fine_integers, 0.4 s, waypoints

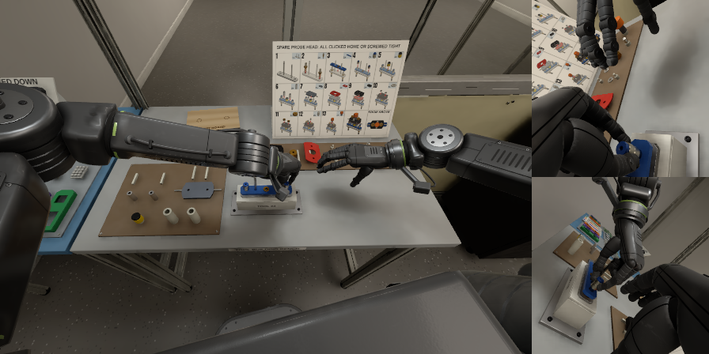R 389 -261 115, 16 39 -91, 36 83 42, 81, tips 13 -10 103, 18 89 104, 3 90 105, -11 90 102, -24 88 86. L 414 -141 87, 2 -2 -100, -50 87 -2, 3, tips 13 -27 104, 14 -49 105, 6 -37 54, -8 -33 50, -17 -32 45. Base. Head -13 53. Camera 125 -19 535, 58 -13 -80, -23 -97 0
38907,-26092,11465,6020,29258,6502,8060,1256,-1041,10328,1770,8905,10425,333,8965,10527,-1052,8994,10217,-2364,8787,8574,41416,-14052,8670,-8079,30241,-308,276,1283,-2745,10420,1389,-4900,10532,562,-3662,5396,-780,-3333,4959,-1717,-3246,4547,0,0,0,-2284,9311

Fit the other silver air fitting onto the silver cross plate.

38922,-26097,11459,6023,29262,6494,8060,1252,-1034,10329,1776,8898,10428,330,8961,10528,-1056,8989,10218,-2367,8783,8577,41448,-14046,8637,-8077,30242,-300,511,1283,-2645,10420,1370,-5165,10557,557,-3655,5359,-787,-3339,4925,-1682,-3240,4566,11,-2,4,-2273,9299
